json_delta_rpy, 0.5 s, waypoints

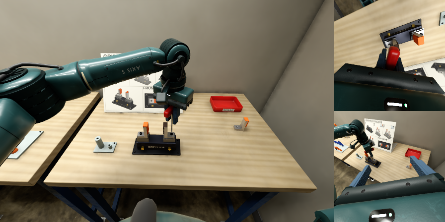R 263 -337 382, 82 36 -45, 45 -89 10, 110. L 448 -72 161, 0 0 -100, 65 76 0, 17. Base. Head -8 39. Camera 114 -11 469, 77 -10 -63, -13 -99 0

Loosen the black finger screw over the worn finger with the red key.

{"right": {"position": {"x": 0.1, "y": 0.0, "z": 0.0}}, "left": {"position": {"x": 1.2, "y": -0.4, "z": -12.9}, "rotation": {"roll": -0.1, "pitch": -0.8, "yaw": 8.7}, "grip": 0.00}, "head": {"pan": -0.2, "tilt": -0.1}}
